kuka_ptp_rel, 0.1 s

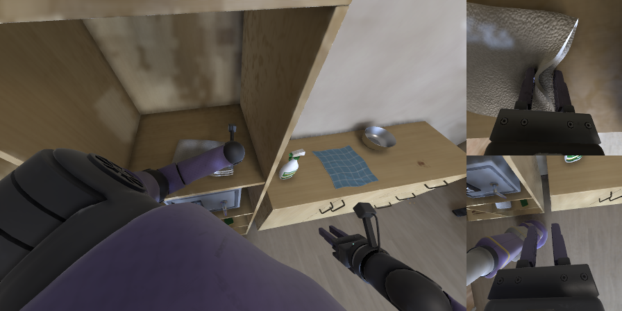R joints 49 69 -96 128 23 -34 -139, 272 -124 1300, 43 44 -79, 71 -71 0, 20. L joints 10 32 -28 98 5 -84 -123, 341 250 1242, 34 35 -87, 48 -86 -16, 25. Torso joints 836. Head 35 55. Camera 73 42 1749, 47 33 -82, 57 -82 0

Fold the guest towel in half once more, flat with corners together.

R: PTP_REL {A1 0.04, A2 -0.03, A3 -0.01, A4 -0.05, A5 0.07, A6 0.01, A7 -0.04}
L: PTP_REL {A1 0.17, A2 -0.24, A3 -0.13, A4 -0.17, A5 -0.19, A6 -0.03, A7 0.07}
L: GRIP(19.5)
